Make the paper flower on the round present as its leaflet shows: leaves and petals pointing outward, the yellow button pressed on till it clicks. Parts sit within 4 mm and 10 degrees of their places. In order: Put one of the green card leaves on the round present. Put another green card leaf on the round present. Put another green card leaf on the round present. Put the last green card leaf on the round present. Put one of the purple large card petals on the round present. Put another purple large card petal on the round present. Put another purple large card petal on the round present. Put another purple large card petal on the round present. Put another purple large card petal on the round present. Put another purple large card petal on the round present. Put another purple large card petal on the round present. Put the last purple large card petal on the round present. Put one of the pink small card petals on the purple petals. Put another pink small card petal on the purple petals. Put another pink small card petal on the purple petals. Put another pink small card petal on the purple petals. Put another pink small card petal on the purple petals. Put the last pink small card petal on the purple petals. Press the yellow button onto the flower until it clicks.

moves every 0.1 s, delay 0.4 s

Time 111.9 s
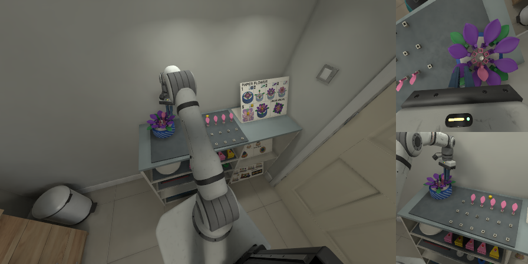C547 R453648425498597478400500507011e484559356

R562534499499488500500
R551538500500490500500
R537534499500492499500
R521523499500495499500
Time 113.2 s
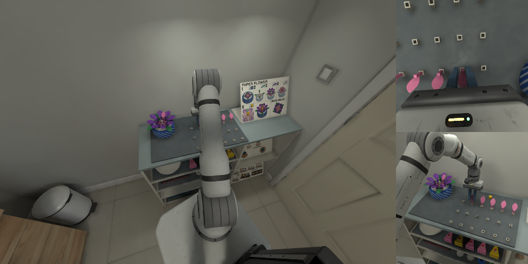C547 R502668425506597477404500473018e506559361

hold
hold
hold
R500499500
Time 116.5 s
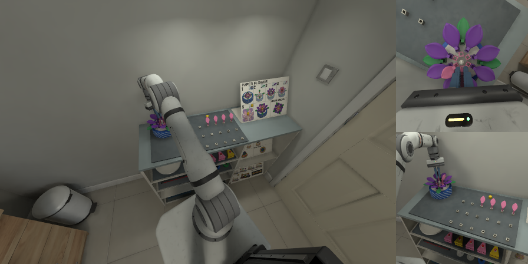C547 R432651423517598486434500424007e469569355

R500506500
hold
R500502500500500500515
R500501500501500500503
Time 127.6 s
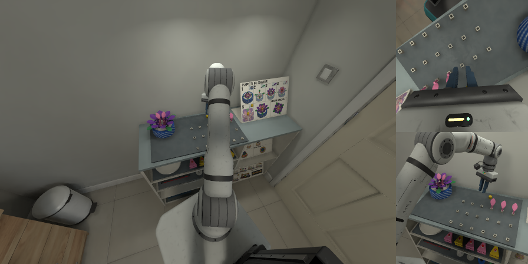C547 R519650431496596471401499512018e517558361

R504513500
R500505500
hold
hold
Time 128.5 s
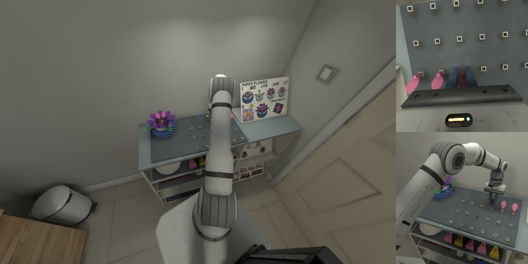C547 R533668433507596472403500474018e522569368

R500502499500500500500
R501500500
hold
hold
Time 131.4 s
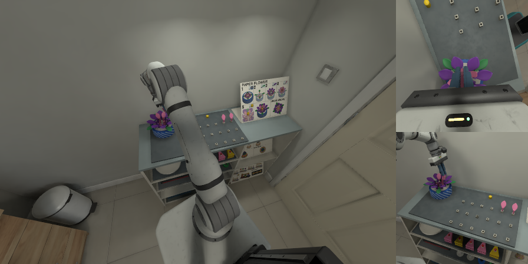C547 R446639422529596502509500400007e475552345

R498512500500499501500
R500505500
hold
hold
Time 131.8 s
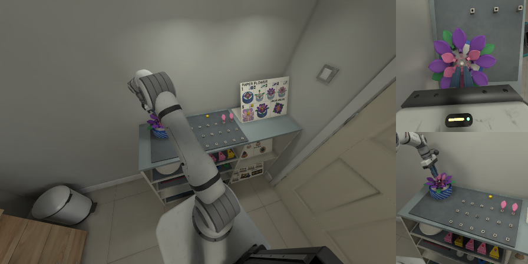C547 R432647420527596509532500405007e467557345

hold
hold
hold
R500501499
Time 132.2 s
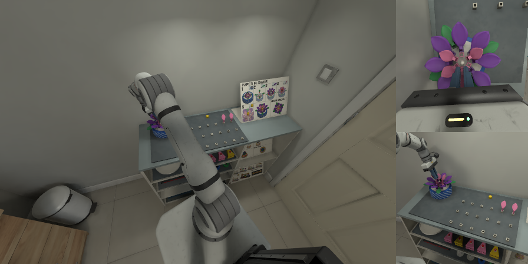C547 R431650420526596510533500405007e466558345

R500503499
R500505499
R500506500
R500506500
R501505500
R501506500
R500504500
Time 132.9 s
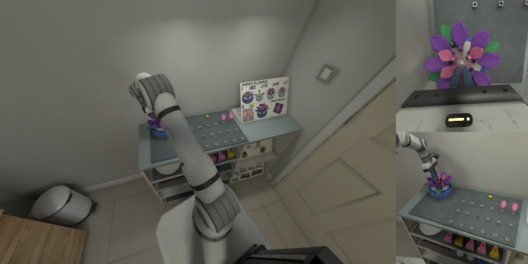C547 R431652420526596510533500405007e466558345

R500502500500500500514
R500501500500500500503
hold
hold
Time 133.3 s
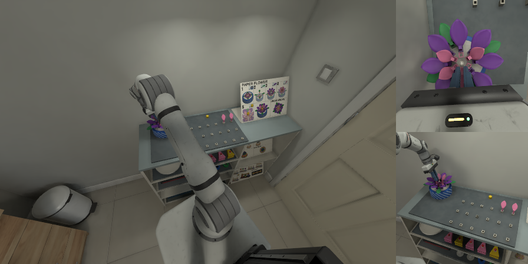C547 R431654420527596510533500405007e466559346

hold
hold
hold
hold
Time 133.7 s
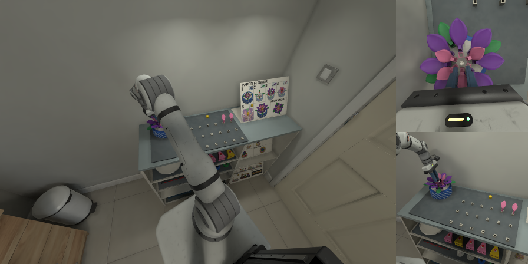C547 R431655420527596509532500405017e466560346

hold
R500494499
R501487500
R506478501500502500500
R515474502500506500500
R530480504500512500500
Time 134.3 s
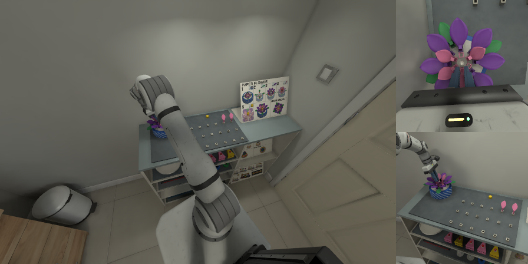C547 R431655420527596509533500405010e466560346

R546491506500518500508
R558498509500523499500
R565500509500526499500
R568500509500528500500
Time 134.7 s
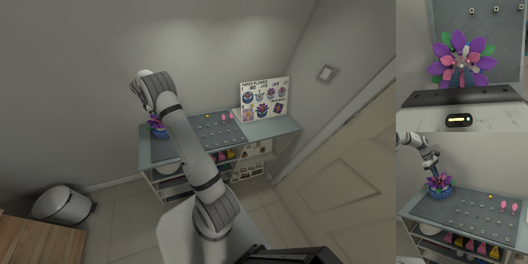C547 R435646420527596508527501404010e468556345

R568500509500528500500
R568499510500527499500
R568499510500527499500
R568499510500527500500
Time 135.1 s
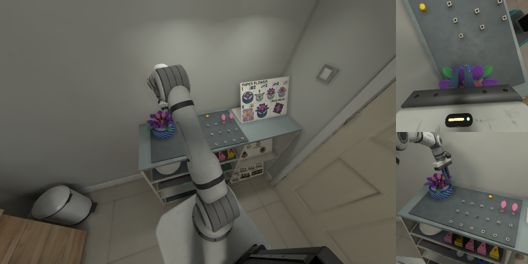C547 R460645424528596499494501400010e479552348

R569500509499527500500
R568501510499527499500
R568503510500527499500
R568509510500527499500
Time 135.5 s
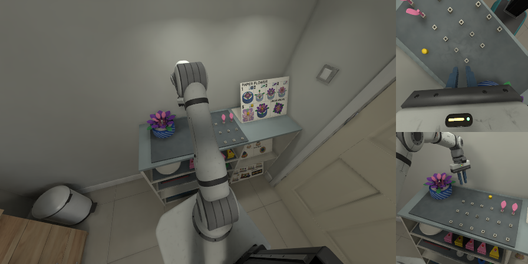C547 R488645428526596488455501411018e493551353

R567518509500527500500
R564530509500526500500
R559539509500524500500
R545540507500518499500
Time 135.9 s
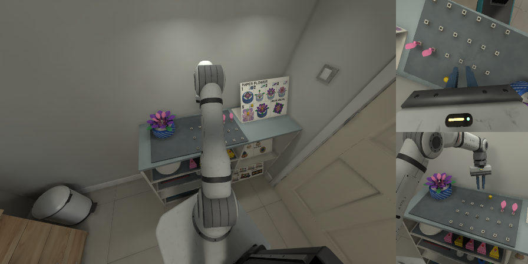C547 R517646433519596478424500435018e508555358

R530536504500512499500
R515524502501506499500
R506513500
R501504500
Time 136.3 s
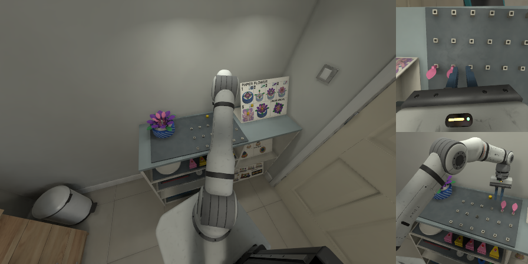C547 R542659437509596472406499466018e524567366

R499501500500500500500
hold
hold
R500504501
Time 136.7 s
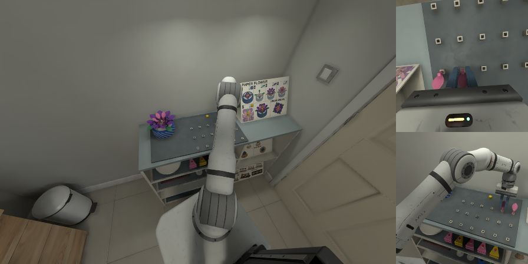C547 R548668438508596472403500474018e530575370

R500507502499500500500
R500508502
R500505501500500500482
hold
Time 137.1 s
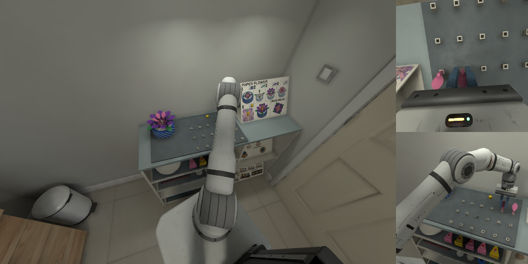C547 R548668438508596472403500474018e530576370

R500500499500500500500
hold
hold
hold
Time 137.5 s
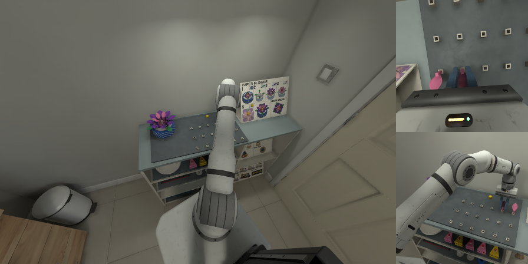C547 R548671438508595471403500474018e530578371

R500499500
R500495500
R499488500
R497474500500501500500
R491460499500503500500
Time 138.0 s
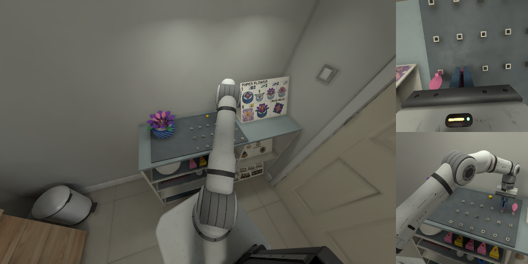C547 R548671438508595471403500474007e530578371

R478451497500509500500
R463449495500515500500
R448453493500520500500
R438460491500524500500
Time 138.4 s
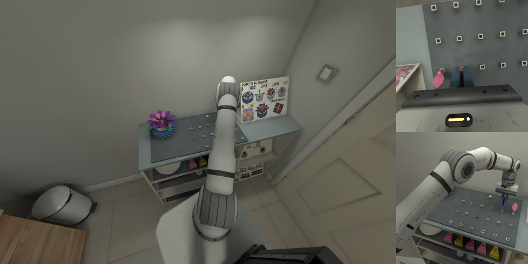C547 R547664438508595471403500475007e529576370

R433474490500526500500
R432488490500527501500
R432497491500527501500
R432499491500527501500
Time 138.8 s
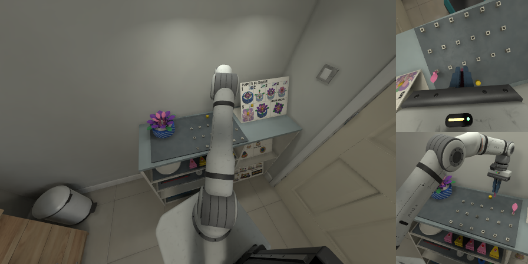C547 R530644436501596471400500498007e523564364

R431500490500527500500
R431501490500527500500
R432501490501527500500
R432500491501528500500
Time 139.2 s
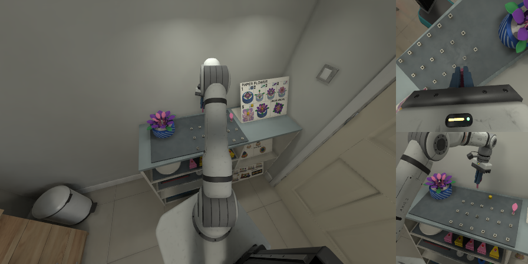C547 R502638432490596473407500535007e513556359

R432500491501528500500
R433501491500526501500
R439506491500524501500
R447512493501521500500
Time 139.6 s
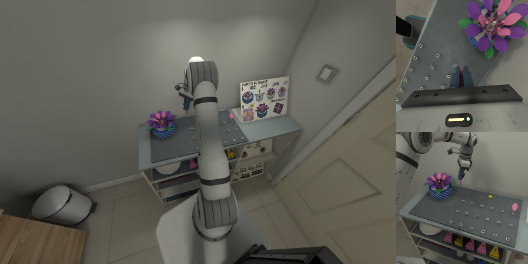C547 R474639427481596479427500568007e502551354

R463522495501515500500
R478527497500509500500
R492523499
R498514500
